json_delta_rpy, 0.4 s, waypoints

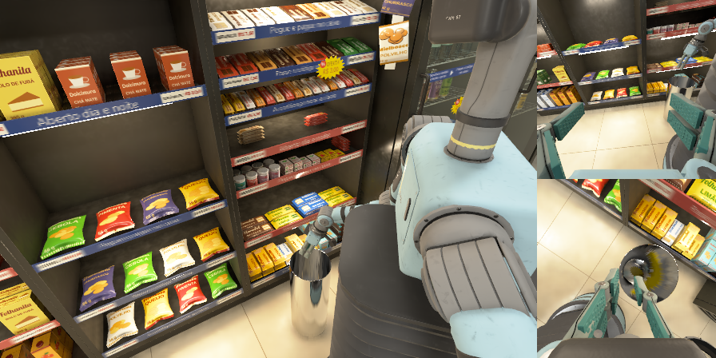R 351 -338 647, 33 -6 -94, -20 -98 0, 24. L 268 300 825, 68 -68 -29, -73 -67 -13, 120. Camera 190 484 1560, 29 -78 -55, -95 -31 -6

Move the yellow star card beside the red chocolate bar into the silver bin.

{"right": {"position": {"x": 4.8, "y": -24.0, "z": 24.7}, "rotation": {"roll": -6.3, "pitch": -1.8, "yaw": -0.7}, "grip": 0.28}, "left": {"position": {"x": 0.2, "y": 0.1, "z": 0.5}}}
